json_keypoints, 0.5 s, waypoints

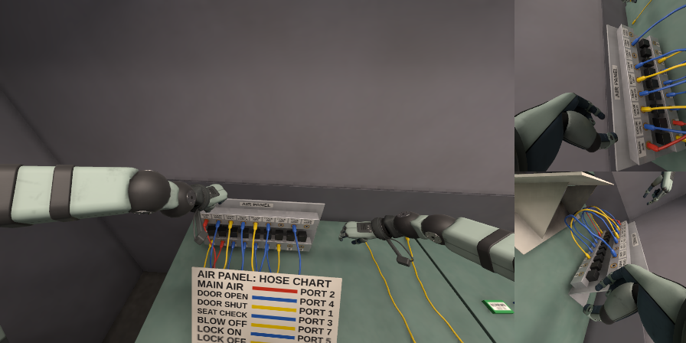R 532 -274 1039, 25 0 -97, 19 98 5, 17, tips 12 19 104, 13 60 106, 6 37 62, -8 34 56. L 497 179 1202, 35 32 -88, -77 63 -7, 17, tips 12 -19 105, 13 -60 105, 5 -36 62, -8 -34 55. Base. Camera 142 8 1594, 81 9 -58, 11 -99 0
{"right": {"points": [502.0, -274.9, 1154.9, 528.8, -292.5, 1037.8, 535.7, -256.3, 1039.8], "thumb": [12.0, 18.8, 104.4], "index": [12.9, 59.9, 105.6], "middle": [5.7, 36.6, 62.0], "ring": [-8.3, 33.9, 55.6]}, "left": {"points": [455.4, 139.9, 1307.4, 483.1, 190.3, 1200.5, 511.6, 166.9, 1203.2], "thumb": [12.5, -18.7, 104.7], "index": [12.5, -60.1, 105.4], "middle": [5.1, -36.4, 62.1], "ring": [-8.3, -33.7, 55.1]}, "base": [0.0, 0.0, 0.000]}

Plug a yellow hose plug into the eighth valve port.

{"right": {"points": [522.8, -371.5, 1109.8, 533.9, -391.7, 990.6, 544.4, -356.3, 991.3], "thumb": [12.2, 19.2, 104.4], "index": [12.7, 60.1, 104.9], "middle": [5.7, 36.6, 62.1], "ring": [-8.3, 33.8, 55.1]}, "left": {"points": [455.6, 139.9, 1307.4, 483.1, 190.3, 1200.4, 512.0, 166.6, 1203.2], "thumb": [12.2, -18.5, 104.8], "middle": [5.0, -36.2, 62.8], "ring": [-8.5, -33.8, 54.3]}, "base": [0.1, -0.1, 0.000]}
